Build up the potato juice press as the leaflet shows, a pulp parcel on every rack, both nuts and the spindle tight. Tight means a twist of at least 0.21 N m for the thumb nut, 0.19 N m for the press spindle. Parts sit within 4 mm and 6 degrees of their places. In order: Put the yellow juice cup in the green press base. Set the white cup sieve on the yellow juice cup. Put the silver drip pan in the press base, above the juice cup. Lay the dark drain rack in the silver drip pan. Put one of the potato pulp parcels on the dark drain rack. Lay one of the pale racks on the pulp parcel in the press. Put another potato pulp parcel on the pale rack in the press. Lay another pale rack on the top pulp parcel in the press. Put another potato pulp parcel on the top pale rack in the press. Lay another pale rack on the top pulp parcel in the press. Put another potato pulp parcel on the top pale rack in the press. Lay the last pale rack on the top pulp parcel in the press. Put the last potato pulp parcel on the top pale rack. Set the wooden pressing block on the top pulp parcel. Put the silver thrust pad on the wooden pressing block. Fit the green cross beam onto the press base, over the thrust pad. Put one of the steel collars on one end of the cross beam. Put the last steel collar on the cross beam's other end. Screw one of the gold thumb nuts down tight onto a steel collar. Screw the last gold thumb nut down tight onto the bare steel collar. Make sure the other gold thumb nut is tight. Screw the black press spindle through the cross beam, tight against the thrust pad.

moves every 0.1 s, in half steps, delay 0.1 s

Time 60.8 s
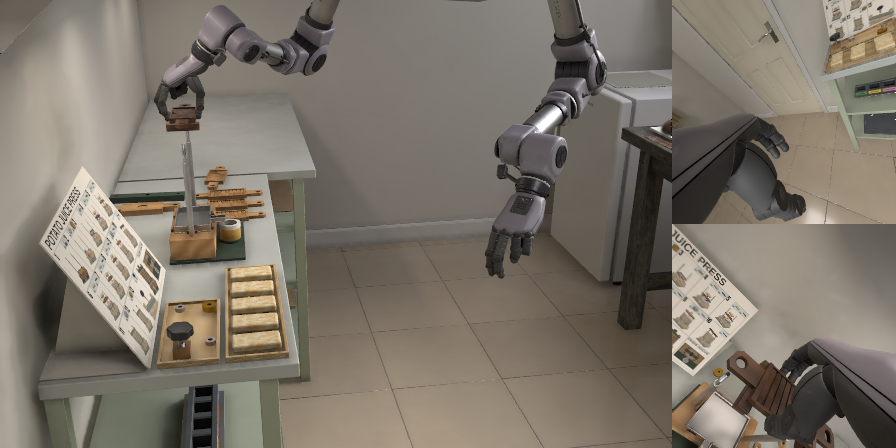C522 R412604684497599516401499487052t515514624i524581626m505581625r488543556l472540551e481581745 L580656584500600500562500579059t515491625i524416625m505416625r489460566l473463560e634582669

hold
hold
hold
R505518496
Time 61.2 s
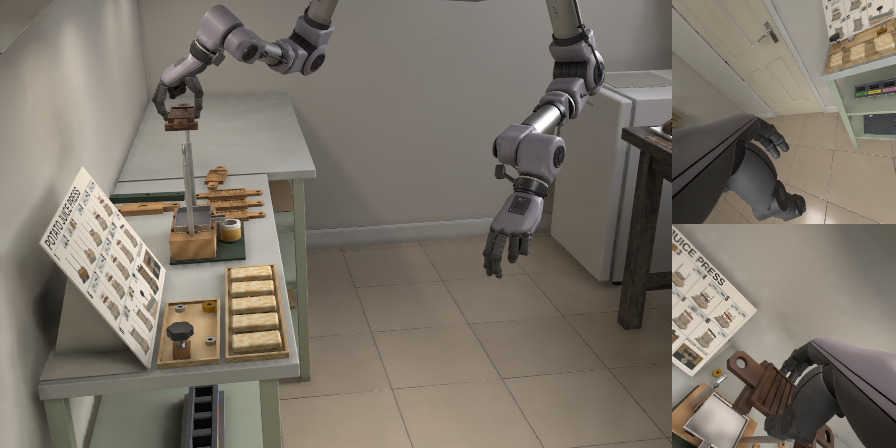C522 R411604684497599516401499487052t515514624i524581626m505581625r488543556l472540551e480581745 L579656584500600500562500579059t515491625i524416625m505416625r489460566l473463560e633582669

R508538494502500499500
R508550497
R502552499
R500552500
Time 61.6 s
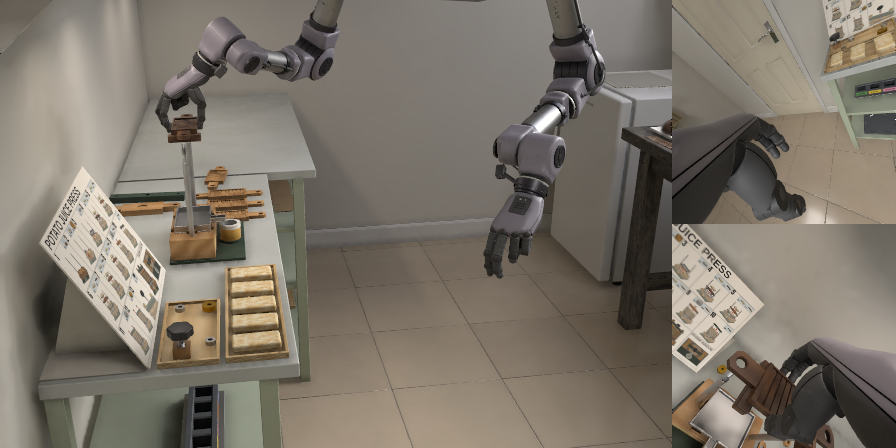C522 R413612683498599516401500487052t515514624i524581626m505581625r488543556l472540551e485583742 L580656584500600500562500579059t515491625i524416625m505416625r489460566l473463560e633582669

R500552500
R501548502
R501542502
R500532500
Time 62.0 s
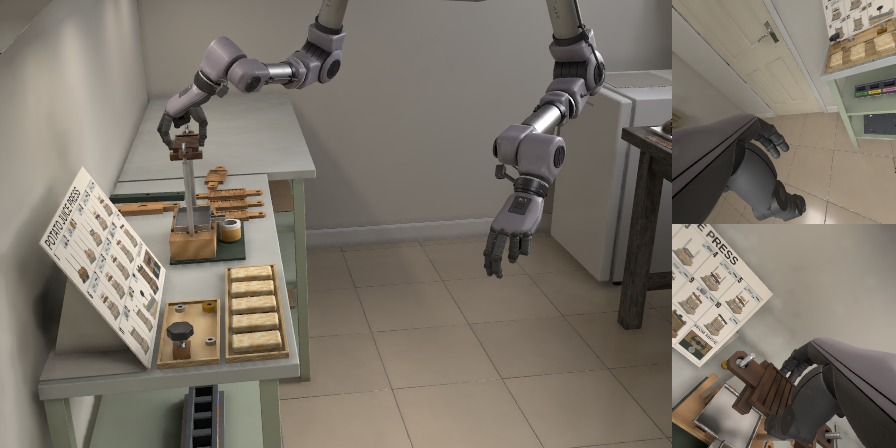C522 R413622683498599516401500487052t515514624i524581626m505581625r488543556l472540551e490585741 L579656584500600500562500579059t515491625i524416625m505416625r489460566l473463560e633582669

R499520498
R500508500
hold
hold
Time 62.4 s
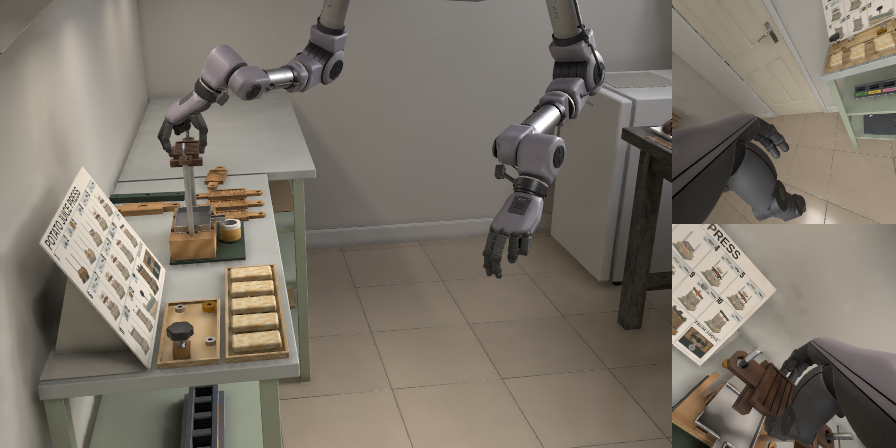C522 R412625683498599516401500487052t514514624i524581626m505581625r488543556l472540551e492586740 L579656584500600500562500579059t515491625i524416625m505416625r489460566l473463560e633582669

hold
R503504498
R502506496
hold
R499504498
R500504500t503532492m500485497
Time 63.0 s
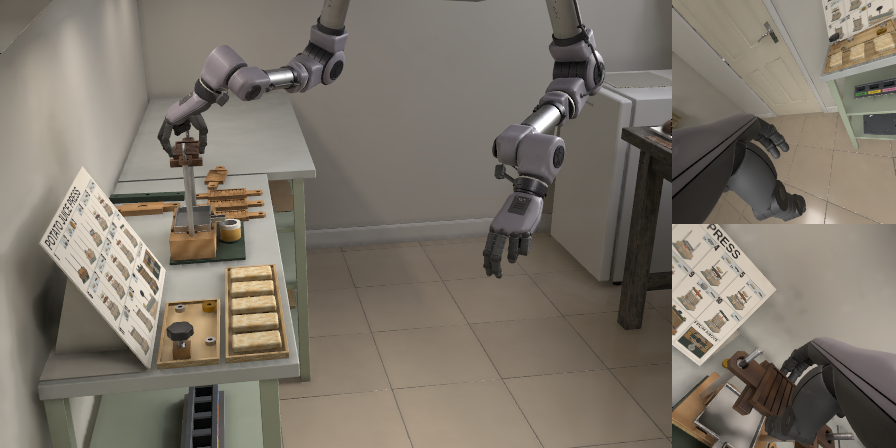C522 R412625683497599517401500487052t514514624i524581626m505581625r488543556l472540551e492586739 L579656584500600500562500579059t515491625i524416625m505416625r489460566l473463560e633582669

R502504503
R504502502500502500500
R506500501
R505500496
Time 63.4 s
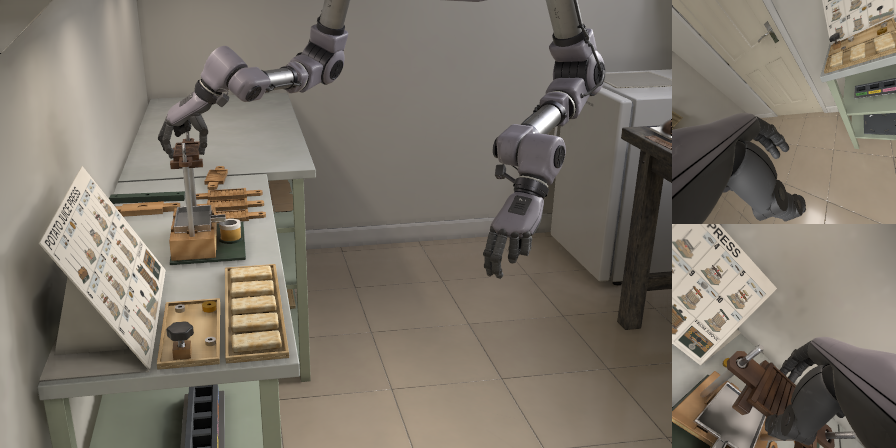C522 R413626683498599516401500487052t514514624i524581626m505581625r488543556l472540551e492586740 L579656584500600500562500579059t515491625i524416625m505416625r489460566l473463560e633582669

R504500495
R502500496t504530493i499482497m500483496
R502500499
hold
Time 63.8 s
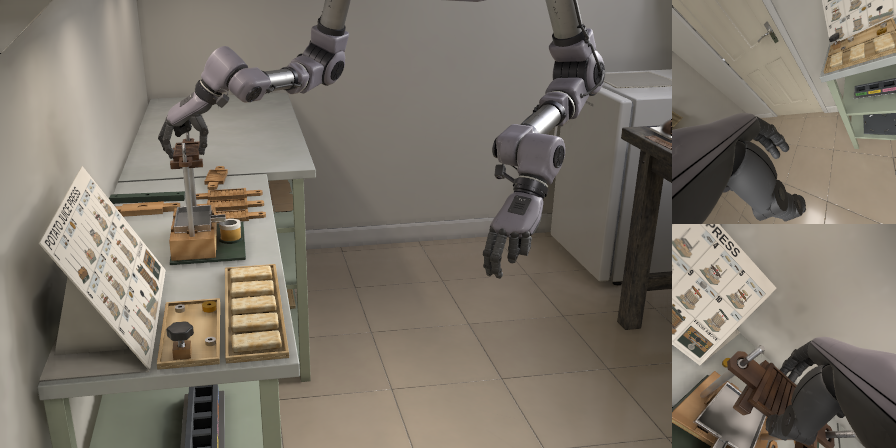C522 R413626683498599517401500488052t513515624i524581626m505582626r488543556l472540551e492586739 L579656584500600500562500579059t515491625i524416625m505416625r489460566l473463560e633582669

hold
R500516500
R498534501
R500550500500498500500
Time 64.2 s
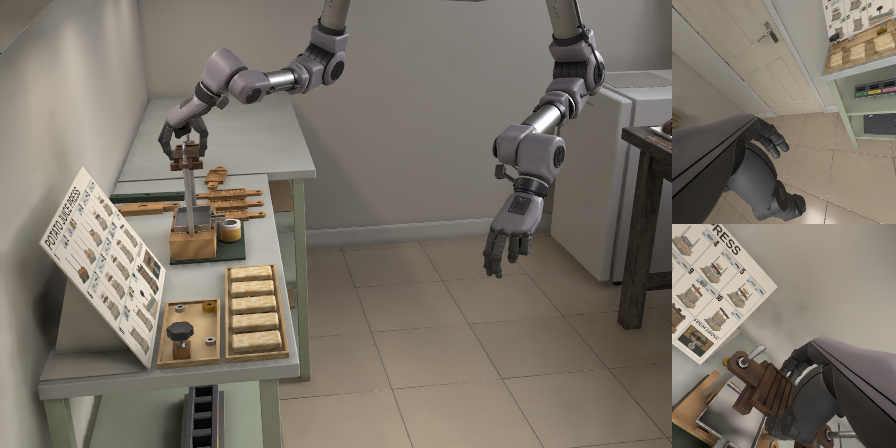C522 R413628683498599516401500488052t514514624i524581626m505582626r488543556l472540551e492586739 L579656584500600500562500579059t515491625i524416625m505416625r489460566l473463560e633582669

R500558500
R500562500
R500564500
R500562500
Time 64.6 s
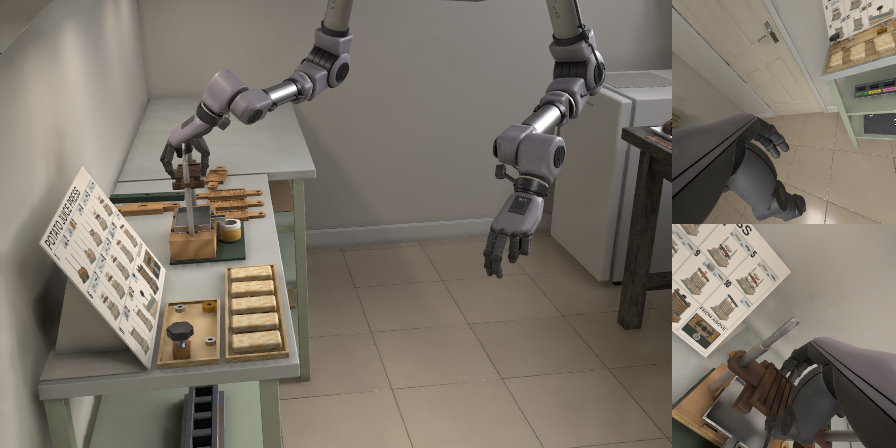C522 R412641683498599517401500487052t514514624i524581625m505581626r488543556l472540551e495588737 L580656584500600500562500579059t515491625i524416625m505416625r489460566l473463560e633582669

R500562500
R500560500
R500562500
R500558500500500500500
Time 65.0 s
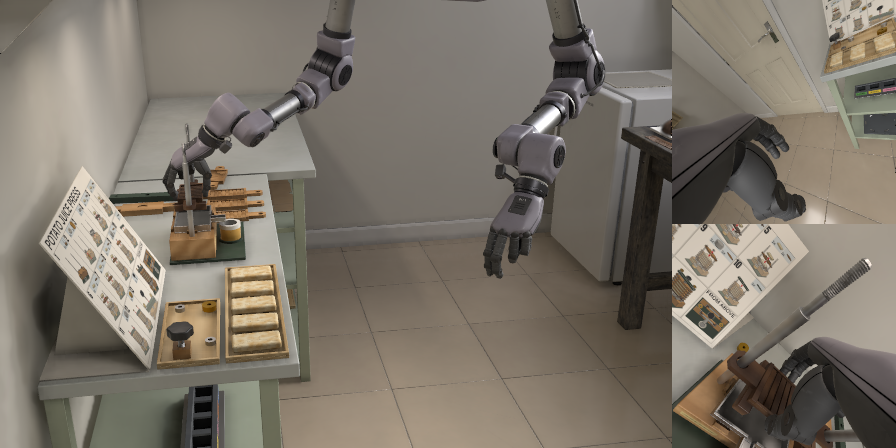C522 R412654683498599517401500487052t514514624i524581625m505581626r488543556l472540551e497589733 L580656584500600500562500579059t515491625i524416625m505416625r489460566l473463560e633582669

R502556499
R502540499t504530493i499484497m500485496
R500524500
R500512500
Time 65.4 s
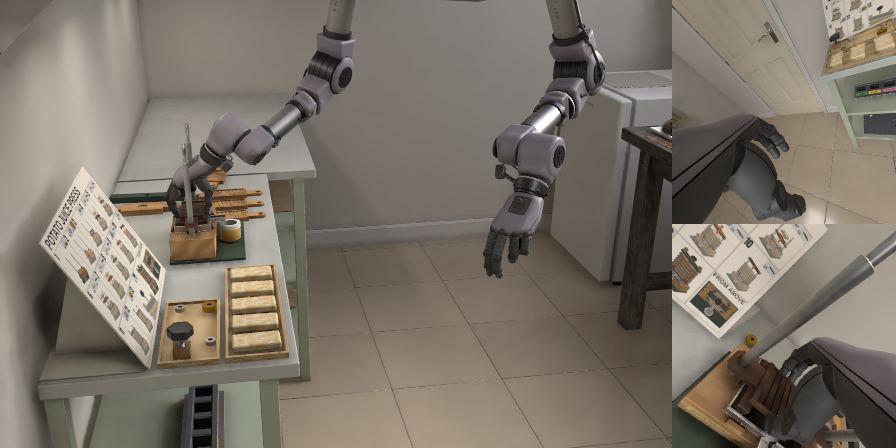C522 R412664683498599517401500487052t515514624i524581625m505581626r488543556l472540551e497590728 L579656584500600500562500579059t515491625i524416625m505416625r489460566l473463560e633582669

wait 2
Rt502523496i499488499m500489498
Rt501508500i500496500m500496500
Rt500499500i500501500m500501500
hold
Ri500501500m500501500
Rt501500500
